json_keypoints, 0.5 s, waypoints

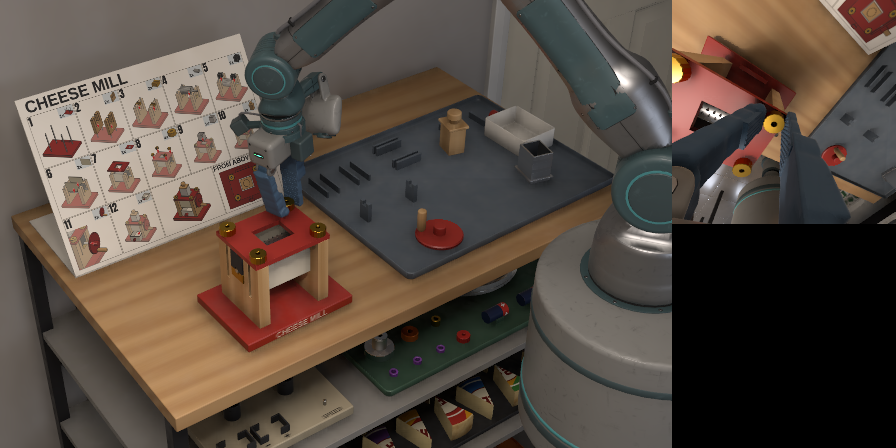R 482 313 153, 3 -11 -99, 34 -93 11, 24. Base. Camera -759 1073 1165, 67 -46 -59, -56 -83 1
{"arm": {"points": [478.0, 325.9, 272.2, 474.3, 333.5, 150.5, 489.2, 292.1, 155.5]}, "base": [0.0, 0.0, 0.000]}

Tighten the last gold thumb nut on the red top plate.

{"arm": {"points": [478.2, 325.8, 272.7, 477.1, 322.1, 152.4, 473.9, 302.5, 154.7]}, "base": [0.1, -0.2, 0.000]}
